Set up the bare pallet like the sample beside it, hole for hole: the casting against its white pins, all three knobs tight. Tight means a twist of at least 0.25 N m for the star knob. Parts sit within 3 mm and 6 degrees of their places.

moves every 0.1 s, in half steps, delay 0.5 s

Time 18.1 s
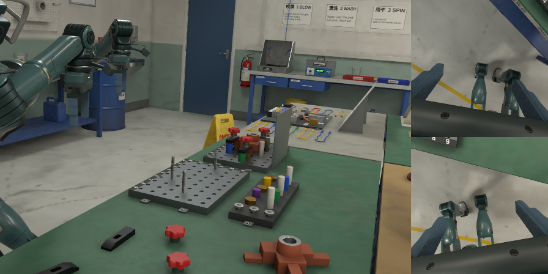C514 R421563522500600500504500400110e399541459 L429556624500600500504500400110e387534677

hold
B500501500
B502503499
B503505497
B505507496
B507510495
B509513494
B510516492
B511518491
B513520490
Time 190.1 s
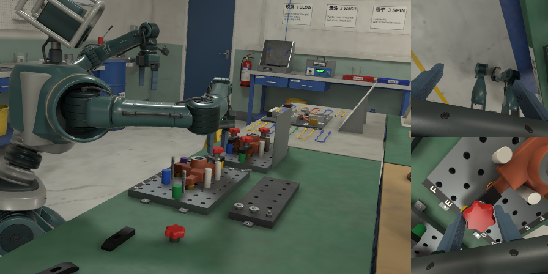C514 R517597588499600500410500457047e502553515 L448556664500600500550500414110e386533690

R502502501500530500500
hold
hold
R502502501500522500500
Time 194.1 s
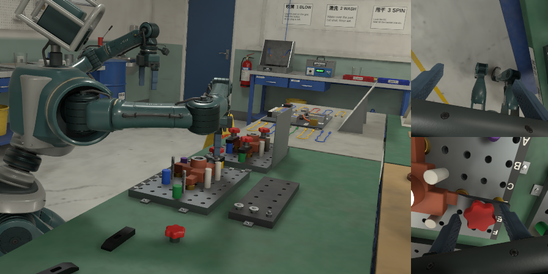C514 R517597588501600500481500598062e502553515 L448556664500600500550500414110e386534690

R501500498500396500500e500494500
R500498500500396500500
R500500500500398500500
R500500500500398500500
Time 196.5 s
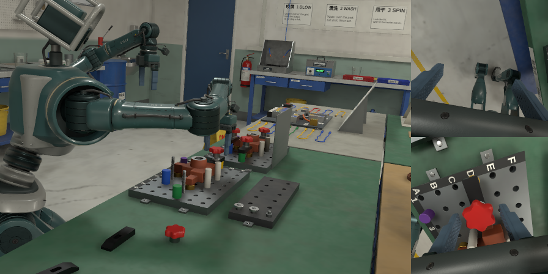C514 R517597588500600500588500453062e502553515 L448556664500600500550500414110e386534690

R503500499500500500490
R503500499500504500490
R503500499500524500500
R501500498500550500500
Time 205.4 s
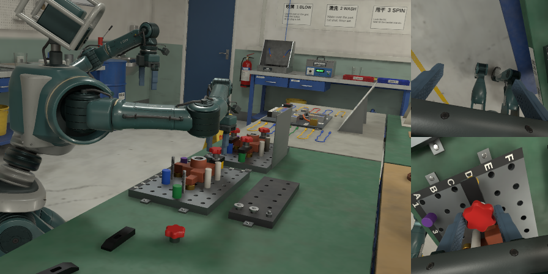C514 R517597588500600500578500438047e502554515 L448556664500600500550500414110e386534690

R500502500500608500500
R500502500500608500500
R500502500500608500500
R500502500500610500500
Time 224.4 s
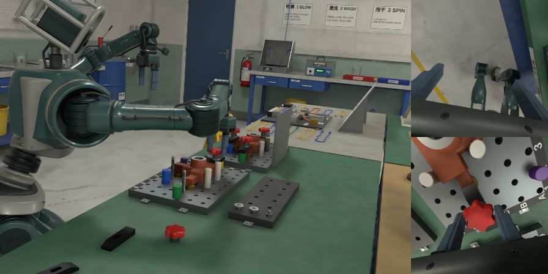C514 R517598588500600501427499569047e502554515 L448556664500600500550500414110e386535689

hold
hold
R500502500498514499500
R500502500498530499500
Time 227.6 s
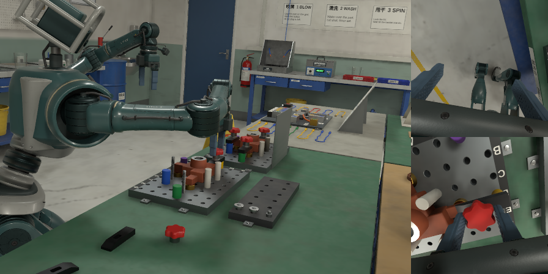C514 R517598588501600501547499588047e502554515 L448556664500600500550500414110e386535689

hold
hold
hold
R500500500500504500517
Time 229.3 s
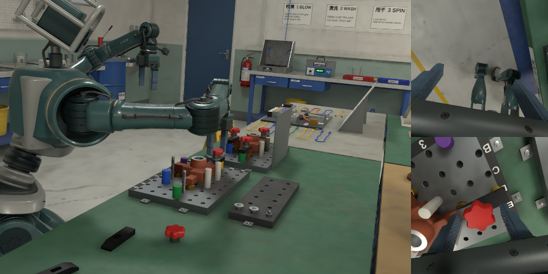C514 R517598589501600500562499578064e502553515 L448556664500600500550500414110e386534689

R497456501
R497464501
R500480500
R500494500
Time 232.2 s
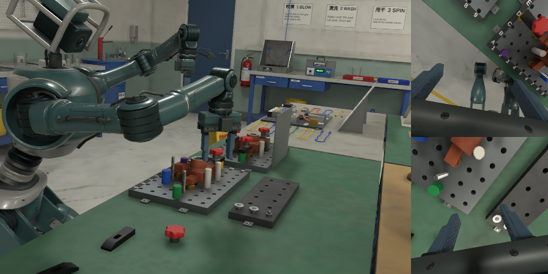C514 R514584526501600500591499542064e468547469 L487556624500600500506500400110e443534675

R441512432502528501500
R439512432501528503500
R439514432499530502500
R439516432499528502500
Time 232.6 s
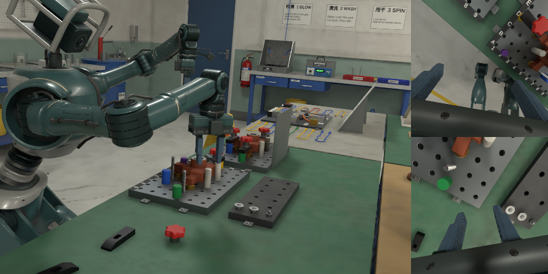C514 R505586516501600500596499528044e461549457 L487556624500600500506500400110e443534675

R437518432499528502500
R434522433499528502500
R433524435500526500500
R435526436500526500500
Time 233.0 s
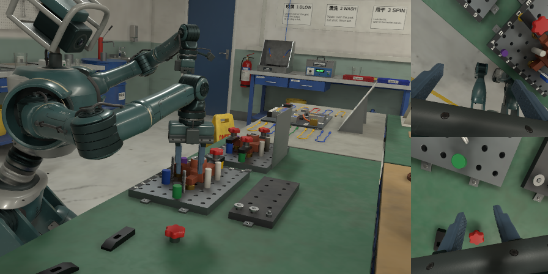C514 R492589501501600500600499507044e446552443 L487556624500600500506500400110e443534675

R437526437500526500500
R438524440499526502500
R440526445499526502500
R451530455499522502500
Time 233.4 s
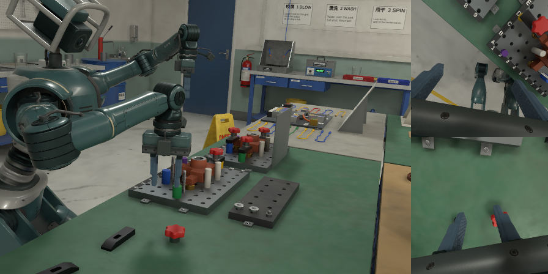C514 R478594487501600500599499486044e427555433 L487556624500600500506500400110e443534675

R462536464502518501500
R476544475500510500500
R488548488
R498548495
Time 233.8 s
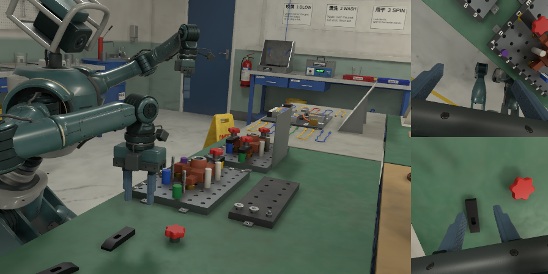C514 R464599474501600499594499467044e405556428 L487556624500600500506500400110e443534675

R502544496e501506498
R501534498
R500524500
R499514502
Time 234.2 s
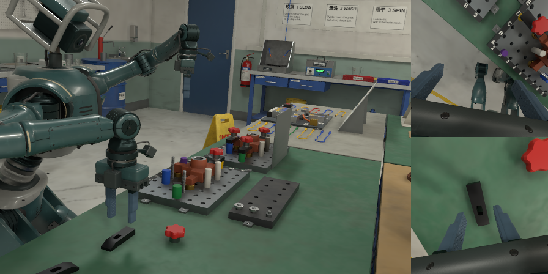C514 R459608468501600500591499459044e394556428 L487556624500600500506500400110e443534675

hold
R500502500
hold
R500500500
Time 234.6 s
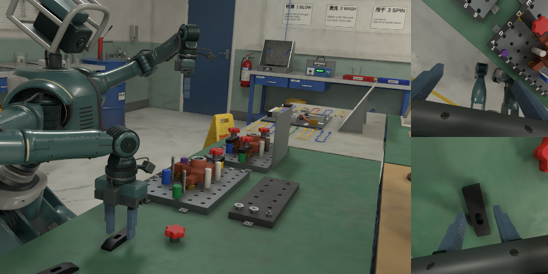C514 R459616468501600499591499459044e394556428 L487556624500600500506500400110e443534675

hold
R500500500500500500494
R500502500
R498504499500500500492
R497506501
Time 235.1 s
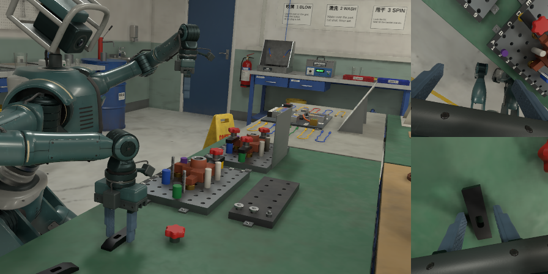C514 R459617468501600499591499459044e395556428 L487556624500600500506500400110e443534675

hold
R500502500
R500502500500500500467
hold
hold
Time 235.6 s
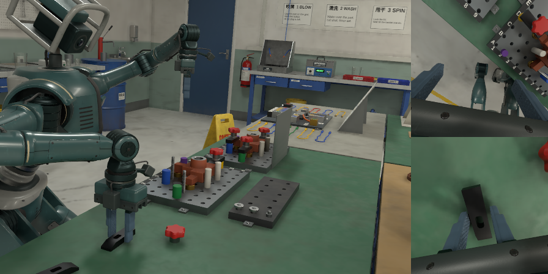C514 R458618468501600499591499459033e394556428 L487556624500600500506500400110e443534675

R500500500
hold
hold
R500488500
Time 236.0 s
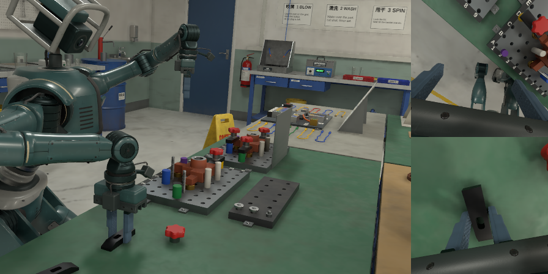C514 R458618468501600499591499459026e394556428 L487556624500600500506500400110e443534675

R499474502
R501458503
R503446504500498500500
R506448510500490500500
R510456516500480500500
R513468519500470500500
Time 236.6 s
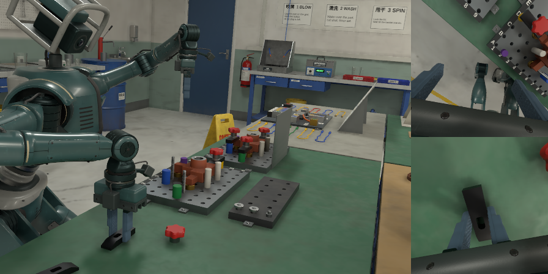C514 R458616468501600499591499459026e394556428 L487556624500600500506500400110e443534675

R512476521500466500500
R513478524500464500500
R515480525500462500500
R516480523500462500500
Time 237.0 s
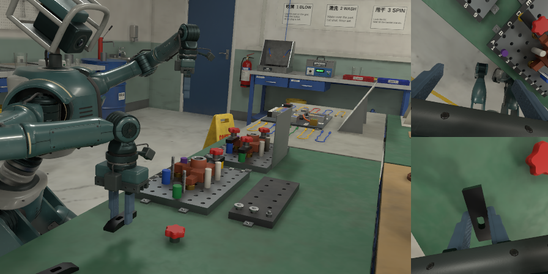C514 R459605470501600500594499466026e397556428 L487556624500600500506500400110e443534675

R516482523500464500500
R516482523500464500500
R515482525500464500500
R517482526500464500500
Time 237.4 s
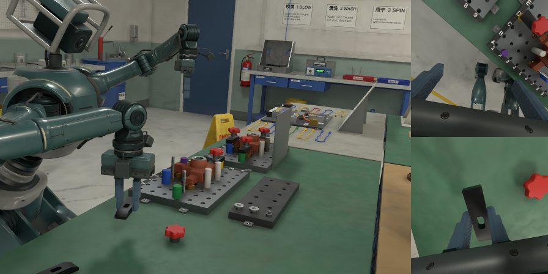C514 R462600475501600500600499493026e404556428 L487556624500600500506500400110e443534675

R517482526500464500500e539492507
R516482527500464500500e538490509
R516482527500464500500e537490511
R516486527500464500500
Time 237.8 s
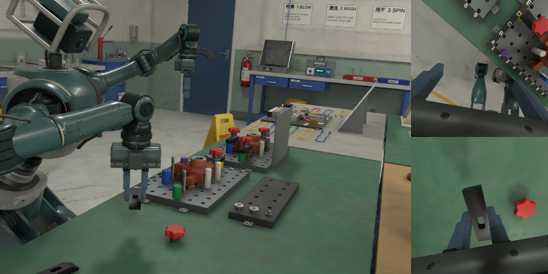C514 R466597480501600500598499520026e412556429 L487556624500600500506500400110e443534675

R515486529500464500500
R510486529501464498500
R509486528501464498500
R509488528500464500500
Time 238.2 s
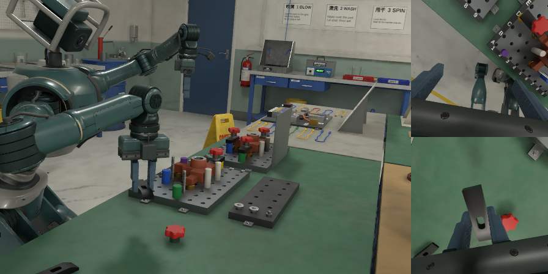C514 R469593486501600500589499546026e421554431 L487556624500600500506500400110e443534675

R510490529500464500500
R510492529500464500500
R508492530500464500500e529490514
R506492529500464500500
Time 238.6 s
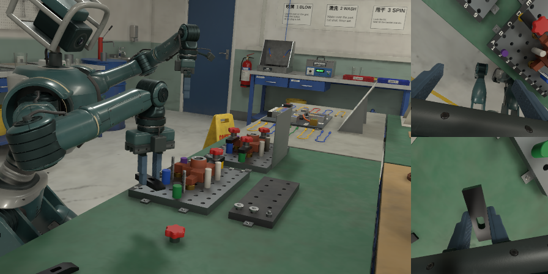C514 R472590492501600501573499568026e428554433 L487556624500600500506500400110e443534675

R509492528500464500500
R509494528500464500500
R508496530500462500500
R505496531501464498500
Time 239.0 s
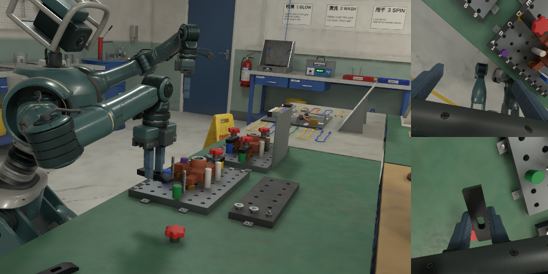C514 R474589498501600500552499586026e435553436 L487556624500600500506500400110e443534675

R505496531501464498500
R507498532500464500500
R506498534500464500500
R504498533500464500500
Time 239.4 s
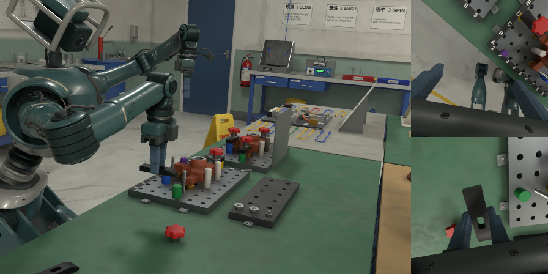C514 R475588505500600500526499597026e442552440 L487556624500600500506500400110e443534675

R505498531500464500500e525492523
R505500531500464500500
R503498530501464498500
R503498530501464498500
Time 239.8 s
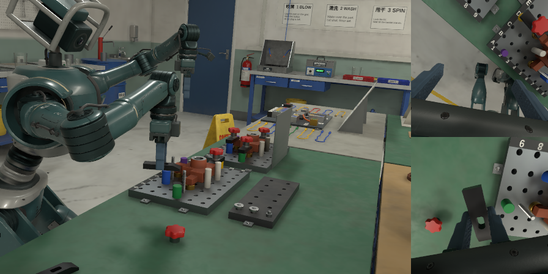C514 R477587512501600501499499600026e448552445 L487556624500600500506500400110e443534675

R502500532500464500500
R502500532500464500500
R502498532500464500500
R504498539500464500500
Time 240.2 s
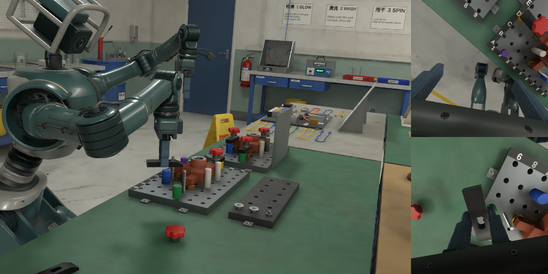C514 R478587518501600501472499596026e454551449 L487556624500600500506500400110e443535675

R506498549500464500500
R505500564500464500500e537486553
R503500577500462500500e538470564
R503498583501464498500e537472571
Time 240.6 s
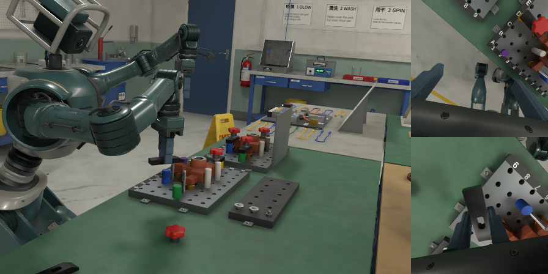C514 R478587525501600501447500585026e459551455 L487556624500600500506500400110e443535675

R504496581501464498500
R504496571500468500500
R503500559500474500500
R502506543501480498500
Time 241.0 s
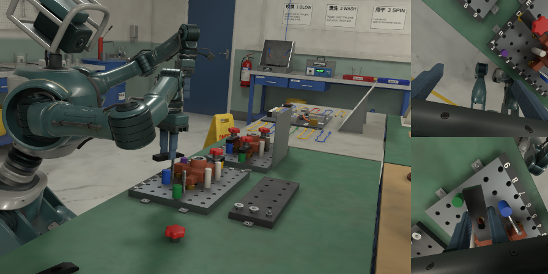C514 R479588538500600500426500567026e467548466 L487556624500600500506500400110e443534675

R502514529501486498500
R502518514502492501500
R502518505
R500512500500500500500
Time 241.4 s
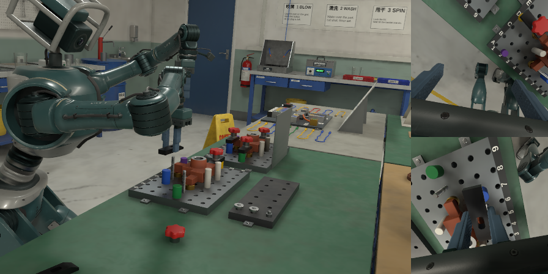C514 R480587554500600500412500547026e473546481 L487556624500600500506500400110e443534675

R500504500
hold
hold
hold
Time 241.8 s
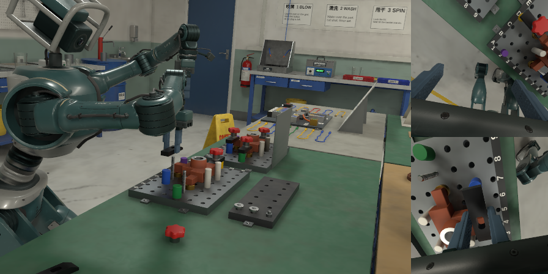C514 R481591558500600501409500541026e474548484 L487556624500600500506500400110e443534675

R500504500500502500500
R500508500
R500508500
R500506500
R500508500
R500508500
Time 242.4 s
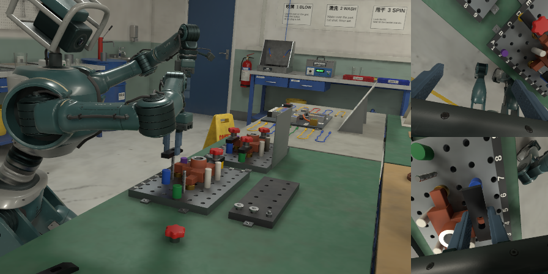C514 R481592558500600501409500541026e475548484 L487556624500600500506500400110e443534675

R500508500
R500506500
hold
R500500500
